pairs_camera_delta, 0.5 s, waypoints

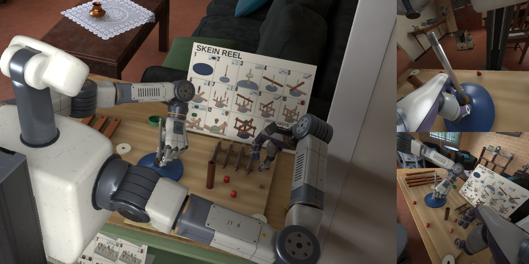R 164 80 1483, -38 76 52, -25 -63 73, 30, tips 14 24 125, 24 69 126, 7 69 125, -10 40 66, -22 39 59. L -118 85 1694, -41 76 50, -28 -63 73, 12, tips 16 -29 124, 15 -66 125, 6 -45 63, -10 -43 56, -22 -42 51. Base. Camera 1928, 6 -77 -64

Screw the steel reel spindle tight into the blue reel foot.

R: position x=-1 y=+0 z=+1 rotation rx=-0.6 ry=+0.3 rz=+0.3 grip=+1 thumb thumb_x=+0 thumb_y=+0 thumb_z=+0 index index_x=+0 index_y=+1 index_z=+0 ring ring_x=+0 ring_y=+0 ring_z=+0 little little_x=+1 little_y=+0 little_z=+0 | L: position x=-2 y=+0 z=+1 rotation rx=+3.1 ry=-39.4 rz=-32.8 grip=+10 thumb thumb_x=+0 thumb_y=+8 thumb_z=+0 index index_x=+0 index_y=-6 index_z=+0 middle middle_x=+0 middle_y=+1 middle_z=+9 ring ring_x=+0 ring_y=+2 ring_z=+6 little little_x=+1 little_y=+3 little_z=+6 | base forward=+0 left=+1 turn_left=+0.0
